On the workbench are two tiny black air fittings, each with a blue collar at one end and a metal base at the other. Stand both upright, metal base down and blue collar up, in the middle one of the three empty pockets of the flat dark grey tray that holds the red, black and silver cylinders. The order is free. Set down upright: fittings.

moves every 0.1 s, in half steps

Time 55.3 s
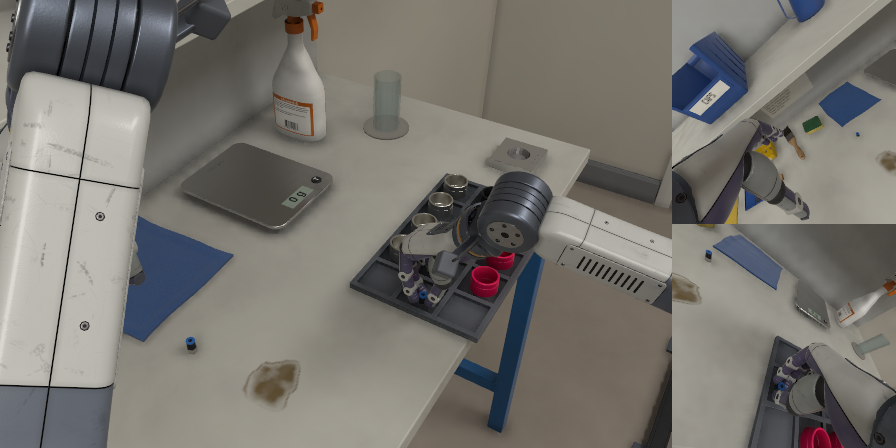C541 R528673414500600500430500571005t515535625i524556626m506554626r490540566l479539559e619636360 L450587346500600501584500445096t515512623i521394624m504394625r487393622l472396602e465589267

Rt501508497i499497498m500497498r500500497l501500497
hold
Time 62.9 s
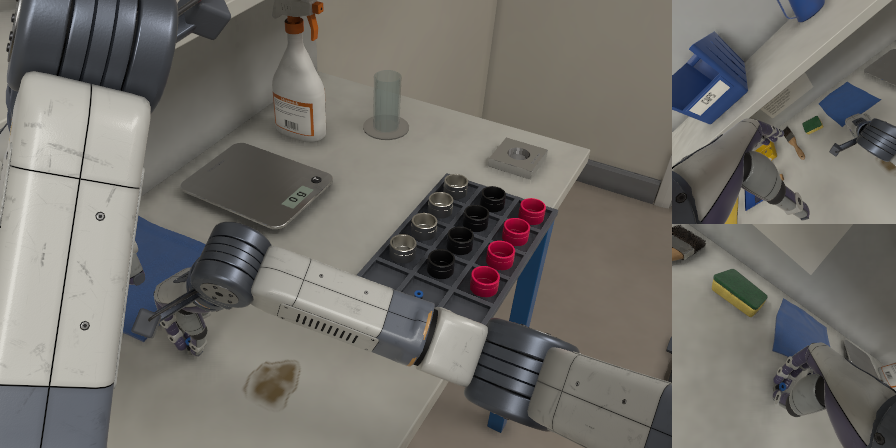C541 R450674396500600500430500571005t515535625i524556626m507556626r490540566l478539559e546645358 L450587346500600501584500445096t515512623i521394624m504394625r487393622l472396602e465589267

R500494500t500503499i499498499m499497498
R500488500t501509497i499498498m499496497r500501498l501500498
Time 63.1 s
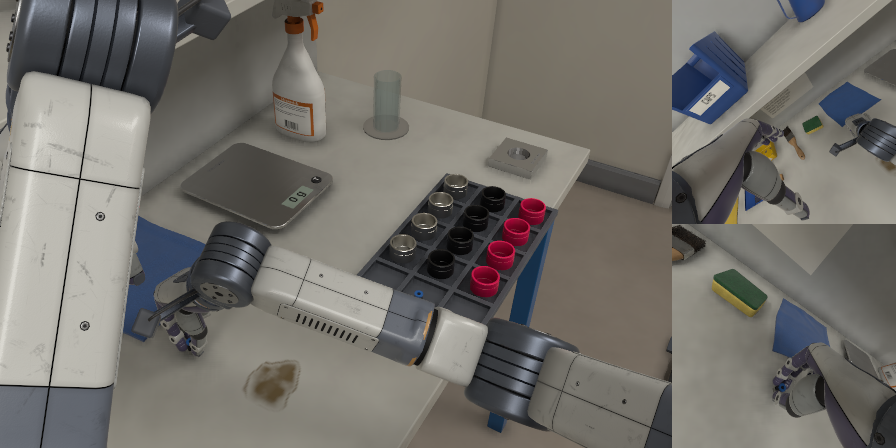C541 R450674396500600500430500571005t515534625i524553625m506556625r490540566l478539559e546645358 L450587346500600501584500445096t515512623i521394624m504394625r487393622l472396602e465589267

R500478500t501507498i499500499m500497499r500500497
R500470500r500500497l501500497
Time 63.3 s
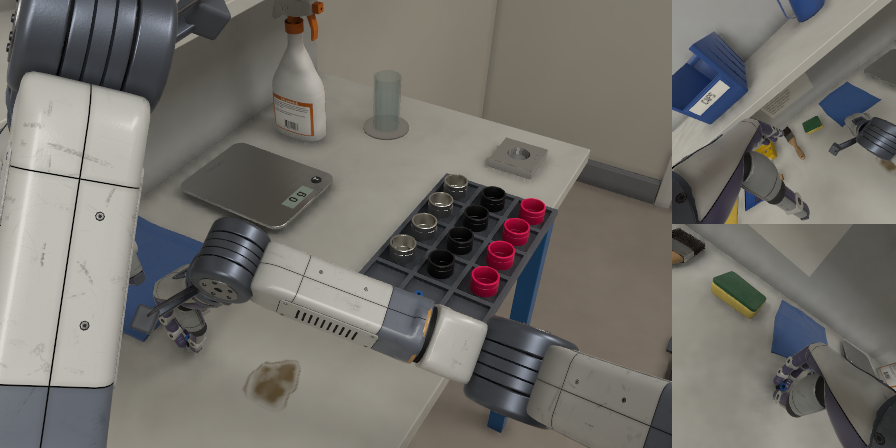C541 R450672396500600500430500571004t515536624i524555625m506555625r490540564l479539558e546644359 L450587346500600500584500445096t515512623i521394624m504394625r487393622l472396602e465589267

R500466500i500498500m500497499r500500497
R500470500l500500498
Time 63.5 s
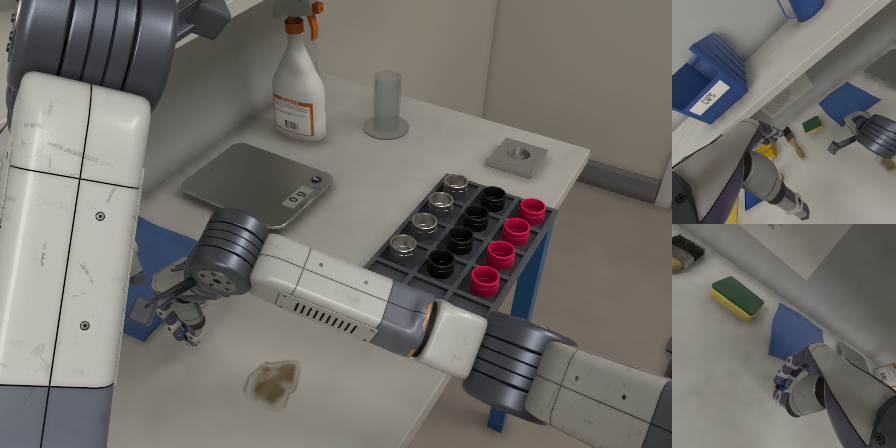C541 R450668396500600500430500571004t515536624i524555625m507556626r490540563l479539556e545643359 L450587346500600501584500445096t515512623i521394624m504394625r487393622l472396602e465589267

R500482500t500504499r500501498l500501498
hold
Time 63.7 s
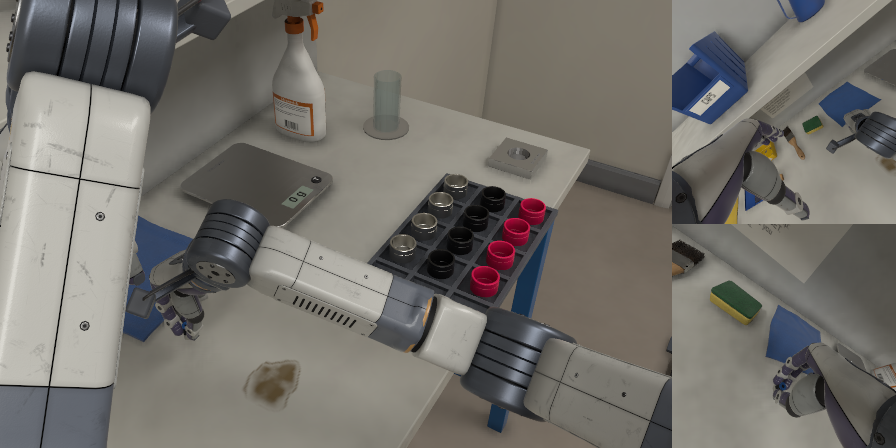C541 R450666396500600500430500571004t515536624i524555626m506556626r490540561l479540555e545642360 L450587346500600501584500445096t515512623i521394624m504394625r487393622l472396602e465589267

hold
hold
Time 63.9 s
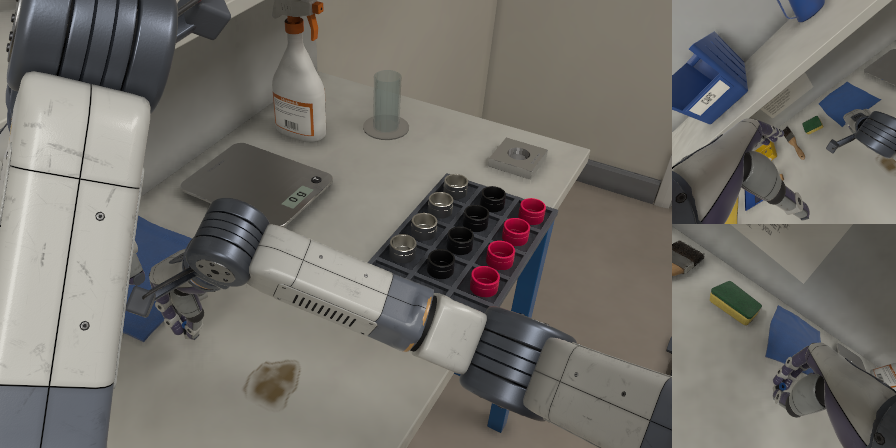C541 R450666396500600500430500571004t515536624i524555626m506556626r490541561l479540555e545642360 L450587346500600501584500445096t515512623i521394624m504394625r487393622l472396602e465589267

R516492505
R537482511
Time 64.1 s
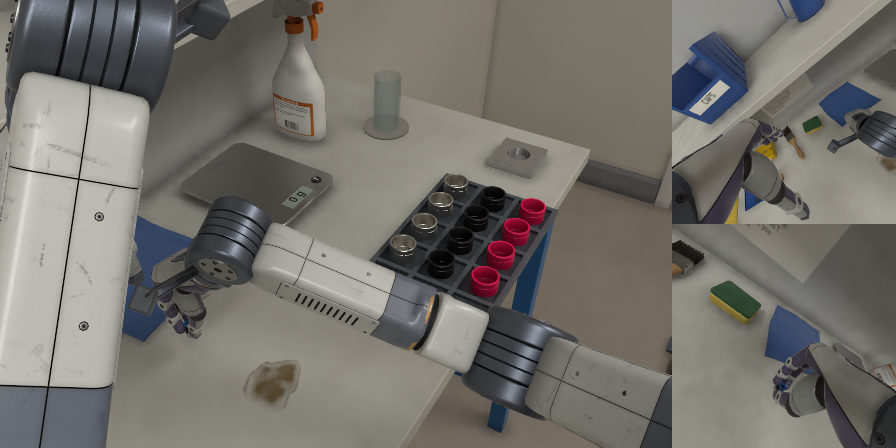C541 R452665396500600500430500571004t515536624i524555626m506556626r490541561l479540555e546642360 L450587346500600501584500445096t515512623i521394624m504394625r487393622l472396602e465589267

R565478521
R584480526
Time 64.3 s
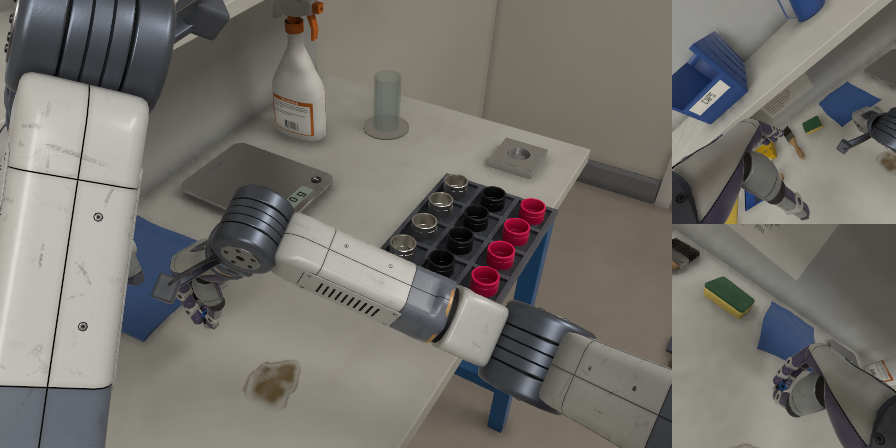C541 R459663398500600500430500571004t515536624i524555626m506556626r490541561l479540555e550643362 L450587346500600501584500445096t515512623i521394624m504394625r487393622l472396602e465589267

R599488530
R602494530t500506499i499498499m500496499r500501498l500500499e597500526
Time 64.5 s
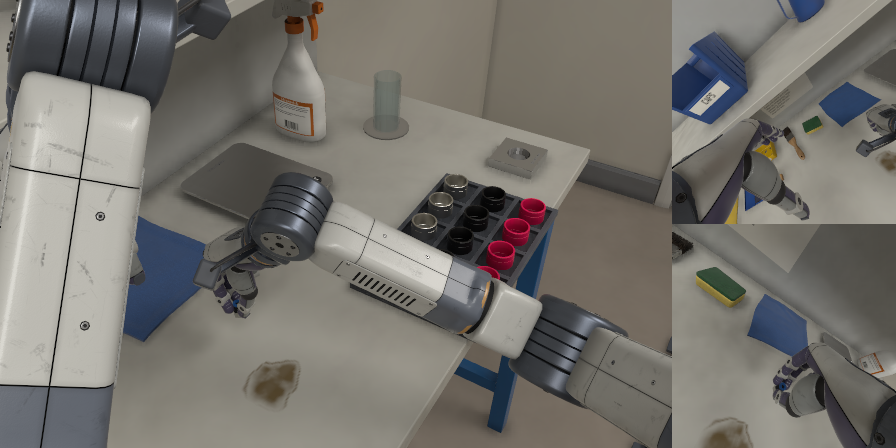C541 R469662401500600500430499571004t515536624i524555626m506556626r490541561l479540555e559644364 L450587346500600501584500445096t515512623i521394624m504394625r487393622l472396602e465589267

R604500529t500507498i499497499
R604500529t500508498l500501498
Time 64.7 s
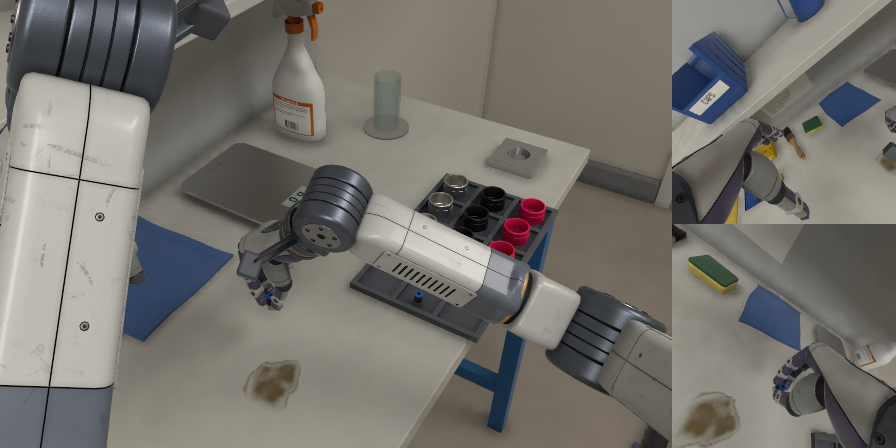C541 R479662404500600500430500571004t515536624i524555625m507555626r490542559l479540554e570643367 L450587346500600501584500445096t515512623i521394624m504394625r487393622l472396602e465590267

R602502530t500505498i499498499
R602500532l501500500
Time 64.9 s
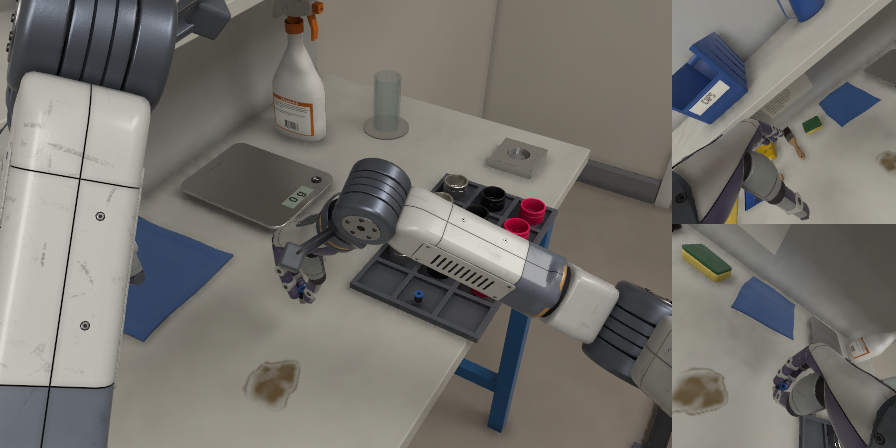C541 R490662407500600500430499571004t515536624i524555625m507555626r490542559l478541553e580643368 L450587346500600501584500445096t515512623i521394624m504394625r487393622l472396602e465590267

R605500532l500499501
R606500533r500500501
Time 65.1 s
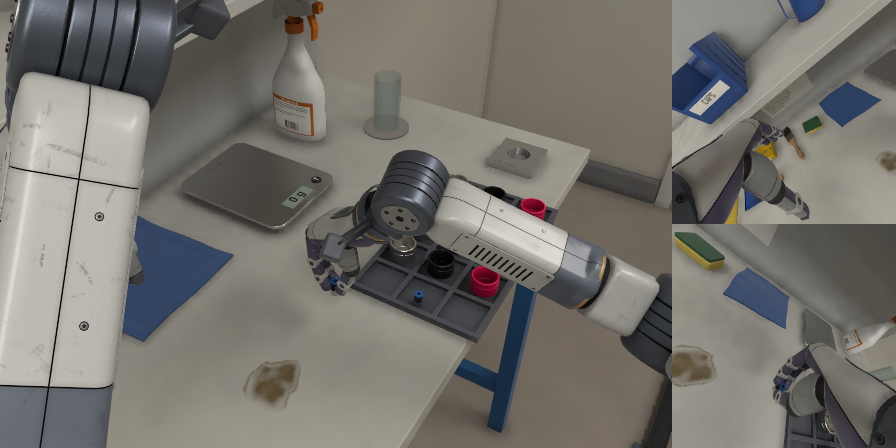C541 R500662411500600500430500571004t515536624i523555625m507555626r490542559l479540553e590640368 L450587346500600501584500445096t515512623i521394624m504394625r487393622l472396602e465590267

R605500532
R603500531
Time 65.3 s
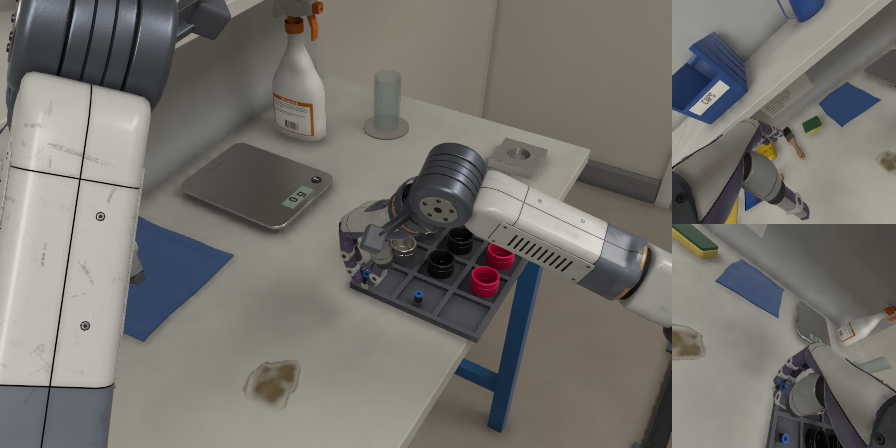C541 R511662414500600500430500571004t515536624i523555625m507555626r490542560l478540554e600637368 L450587346500600501584500445096t515512623i521394624m504394625r487393622l472396602e465590267

R596504527
R588510524
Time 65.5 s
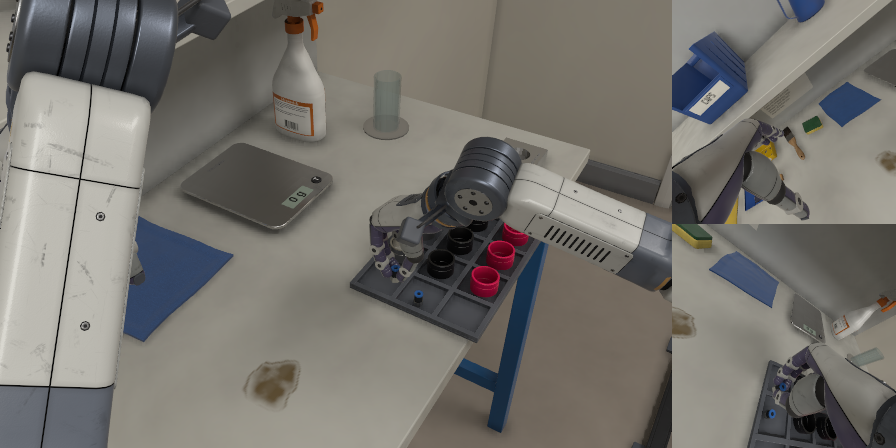C541 R520662417500600500429500571004t515536624i523555625m507555626r490542560l478540554e610632366 L450587346500600501584500445096t515512623i521394624m504394625r487393622l472396602e465590267

R566514519
R547516515
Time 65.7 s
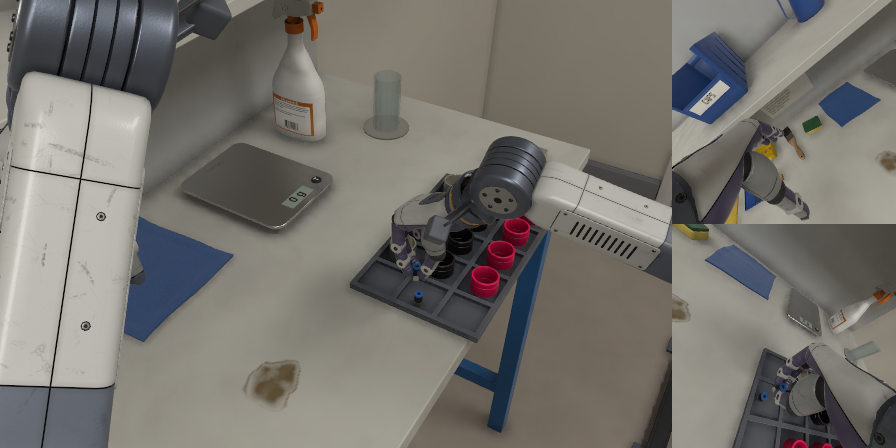C541 R527664418500600500429500571004t515536624i523555625m507555626r490542560l478540554e616629365 L450587346500600501584500445096t515512623i521394624m504394625r487393622l472396602e465590267

R527518508
R513516506
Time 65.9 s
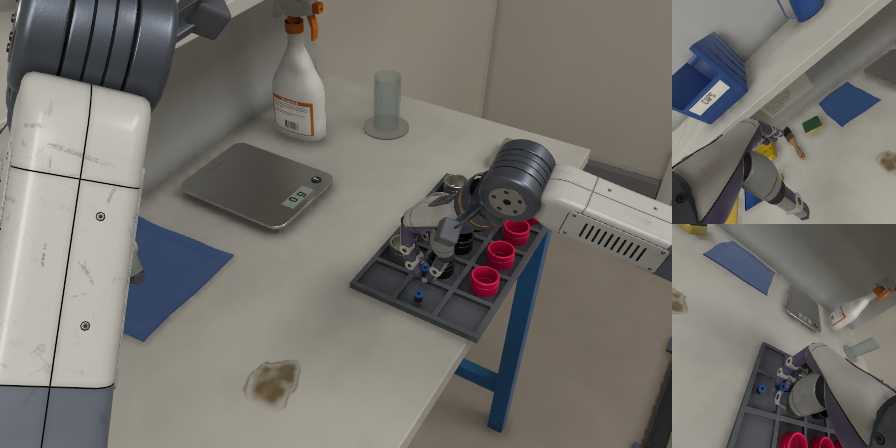C541 R529666419500600500429500571004t515536624i523555625m507555626r490542560l478540554e619629363 L450587346500600501584500445096t515512623i521394624m504394625r487393622l472396602e465590267

R506512502
R502508501
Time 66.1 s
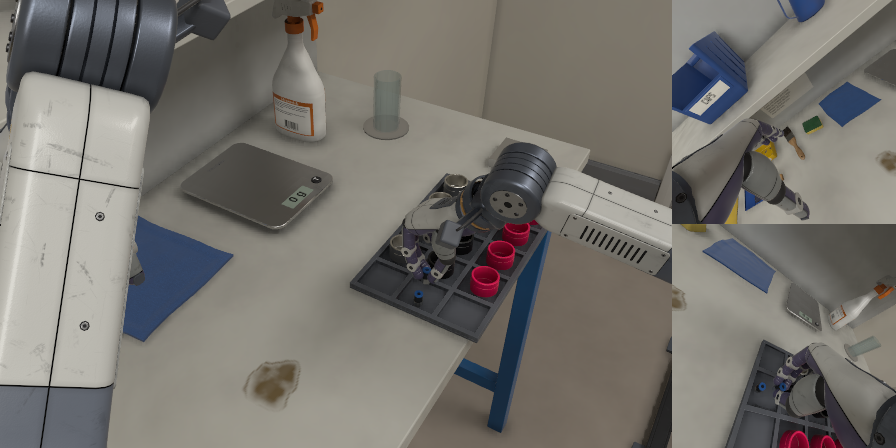C541 R530667419500600500430500571004t515536624i523555625m507555626r490542560l478540554e619630363 L450587346500600501584500445096t515512623i521394624m504394625r487393622l472396602e465590267

hold
R500502500
